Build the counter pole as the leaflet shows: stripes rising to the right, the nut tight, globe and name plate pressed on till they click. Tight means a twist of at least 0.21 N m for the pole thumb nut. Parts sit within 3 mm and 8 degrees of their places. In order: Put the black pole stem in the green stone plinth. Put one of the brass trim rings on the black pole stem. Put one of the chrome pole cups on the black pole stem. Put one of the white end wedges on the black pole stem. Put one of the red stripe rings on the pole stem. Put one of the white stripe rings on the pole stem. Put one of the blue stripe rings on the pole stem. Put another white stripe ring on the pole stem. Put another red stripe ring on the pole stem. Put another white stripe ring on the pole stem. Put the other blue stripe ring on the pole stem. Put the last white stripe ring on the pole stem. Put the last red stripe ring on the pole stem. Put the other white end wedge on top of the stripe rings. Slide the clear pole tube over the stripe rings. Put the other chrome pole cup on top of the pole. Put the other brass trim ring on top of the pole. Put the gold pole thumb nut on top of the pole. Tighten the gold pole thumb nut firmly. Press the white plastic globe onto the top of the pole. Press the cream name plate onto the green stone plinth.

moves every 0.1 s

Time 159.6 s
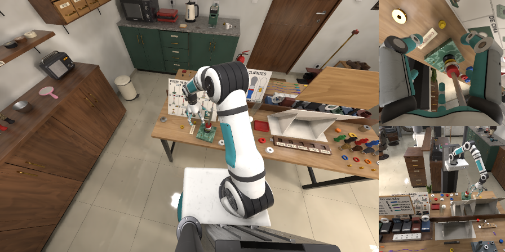C557 R513684393522597491591476466122t500431647i566479647m541556647r459556647l435479647e524556325

R518465531501501504500t500507500i492503500m495492500r506492500l509503500
R523464533501502504500t500499500i501500500m500500499r500499500l499500500
R525465532502502503500t500503500i496502500m497496500r503496500l504501500
R528468528502502503500t500498500i502499500m502502500r498503500l497499500
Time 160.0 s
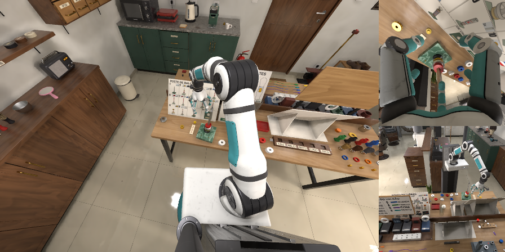C557 R520669407517598492591481463114t500434647i562480647m538552646r462552647l438480647e531556326

R532473521502502504500m500501500r499501500l499500500
R540482510502502504500t500499500i501499500
R547490500502502503500t500501500m499500500l500500499
R552496493502502503500i499500500m500499500
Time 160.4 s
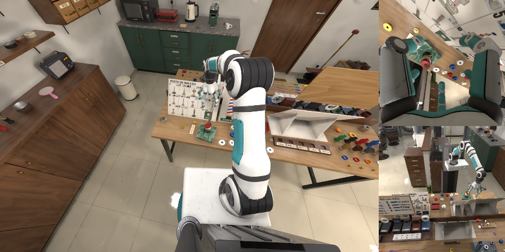C557 R537661412511599494591487460115t500434647i562479647m538553647r462553647l438480647e539553325

R554499490502502504500t500502500m499499500r501499500l501500500
R554501488501502504500t500503500i497501500m498497500r502497500l503501500
R551503487501502503500t500507500i492503500m495493500r506493500l508503500
R547511483502502503500t500501500i499501500m500499500r501500500l501500500
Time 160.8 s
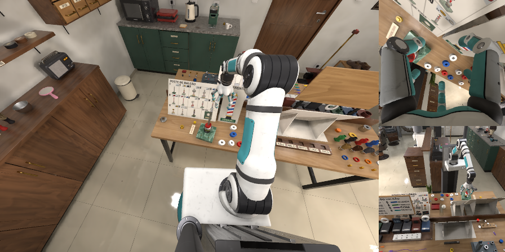C557 R558662408506600496590493457108t500437647i559480647m536550647r464550647l441481646e549549321

R543519479502502503500t500502500i496502500m497496500r503497500l504501500
R539526476502501503500t500498500i502499500m502502500r498502500l497499500
R536530473502501503500i501500500l499500500
R535531472502502503500t500499500
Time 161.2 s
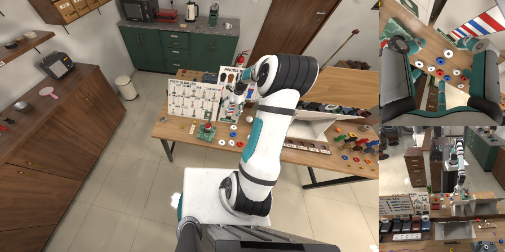C557 R575672399500600499589499455107t500438647i558481647m536549647r464549647l442481646e558549319

R535531471502502503500t500501500m500501500
R535531472502502503500
R535531472502502503500i499500500m499499500r501499500l501500500
R535531472502502503500t500503500i495501500m497495500r503496500l506502500
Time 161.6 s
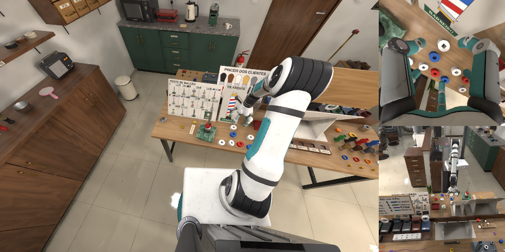C557 R590686387495600502588505452107t500438647i559481647m536550647r464550647l442481646e567551319

R535531472502502503500t500501500i499500500m499499500r501499500l501500500
R534530473502502503500t500503500i497501500m498497500r502497500l503501500
R531529475502502503500t500499500i501500500m501501500r499501500l498499500
R524525480t500499500
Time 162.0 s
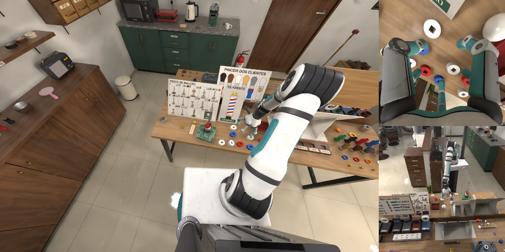C557 R604700376490599505586511450102t500441647i556482647m534547647r465548647l444482647e579556319

R517520486501501501500t500499500r499501500
R508513493
R503507497
R500502500
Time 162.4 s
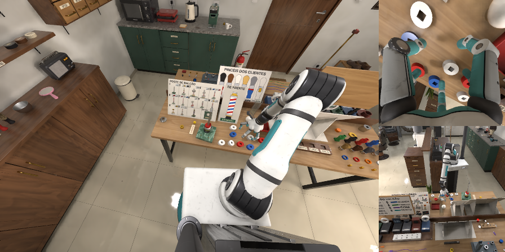C557 R609706373489599506585512450104t500440647i557482647m535548647r465548647l443481647e583560320

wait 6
R499499499
hold
hold
hold
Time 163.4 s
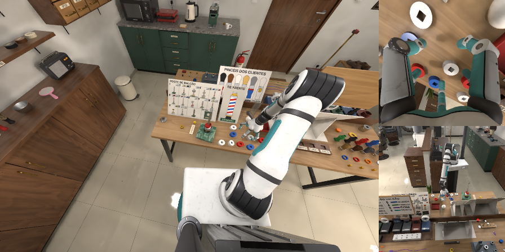C557 R608706373490599506585512449104t500440647i557482647m535548647r465548647l443481647e583560320

R499504499
R499510498
R499517498
R499520499
